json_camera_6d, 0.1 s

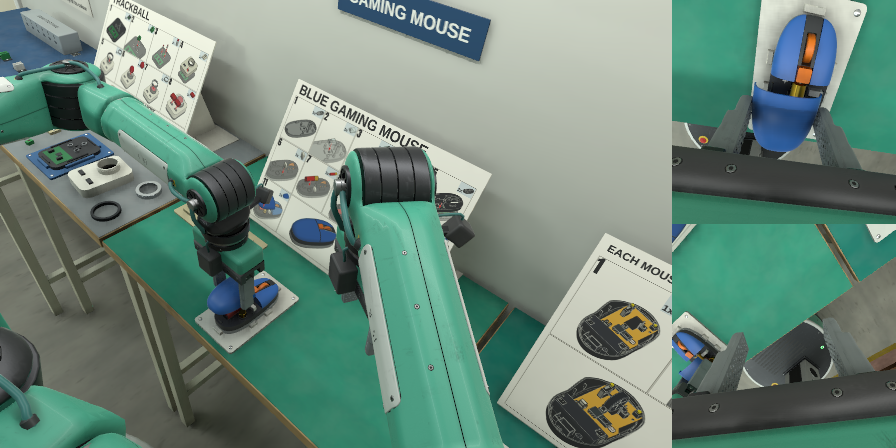R 32 117 587, -8 74 67, 34 65 -68, 71. L -170 108 783, -7 74 67, 75 48 -45, 58. Camera 1478, 7 -74 -67
{"right": {"position": [0.032, 0.117, 0.587], "rotation": [0.939, -0.174, 0.297, 0.335, 0.654, -0.678], "gripper": 0.071}, "left": {"position": [-0.170, 0.108, 0.783], "rotation": [0.653, -0.472, 0.592, 0.754, 0.477, -0.452], "gripper": 0.058}}

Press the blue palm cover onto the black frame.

{"right": {"position": [0.032, 0.116, 0.587], "rotation": [0.939, -0.174, 0.297, 0.336, 0.654, -0.678], "gripper": 0.071}, "left": {"position": [-0.163, 0.116, 0.782], "rotation": [0.657, -0.475, 0.586, 0.751, 0.479, -0.455], "gripper": 0.052}}
